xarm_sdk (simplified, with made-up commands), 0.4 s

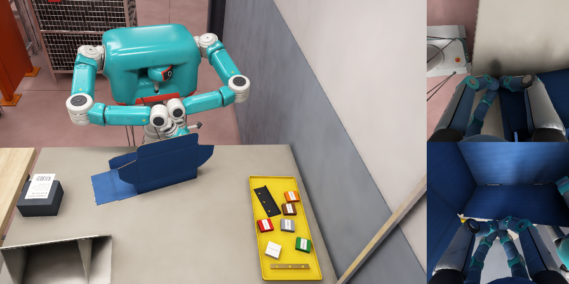R 514 44 95, 24 51 -83, -68 70 23, 0, tips 0 -6 120, 8 0 122, 0 3 123, -8 0 120. L 415 44 16, 16 10 -98, 72 66 19, 4, tips 0 11 120, 6 0 118, 0 -7 118, -15 0 120. Base. Camera 1394 -240 1061, -66 29 -70, 34 94 7
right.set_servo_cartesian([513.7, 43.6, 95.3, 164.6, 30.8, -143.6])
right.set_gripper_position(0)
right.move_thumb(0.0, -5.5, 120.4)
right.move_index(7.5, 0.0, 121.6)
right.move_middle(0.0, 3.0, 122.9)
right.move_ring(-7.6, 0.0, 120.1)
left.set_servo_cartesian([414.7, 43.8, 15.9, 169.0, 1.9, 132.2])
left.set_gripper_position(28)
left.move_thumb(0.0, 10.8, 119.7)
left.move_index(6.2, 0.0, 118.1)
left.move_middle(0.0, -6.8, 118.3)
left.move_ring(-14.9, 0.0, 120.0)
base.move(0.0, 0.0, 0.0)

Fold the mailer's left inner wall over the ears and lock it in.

right.set_servo_cartesian([513.7, 42.9, 83.5, 164.6, 30.8, -143.6])
right.move_thumb(0.0, -7.6, 120.5)
right.move_index(6.2, 0.0, 120.5)
right.move_middle(0.0, -1.1, 119.9)
right.move_ring(-8.7, 0.0, 121.2)
left.set_servo_cartesian([414.3, 44.5, 12.2, 169.1, 1.5, 132.2])
left.set_gripper_position(0)
left.move_thumb(1.0, 2.5, 114.9)
left.move_index(-0.8, 0.0, 114.1)
left.move_middle(0.0, 0.2, 114.5)
left.move_ring(-8.7, 7.0, 117.6)
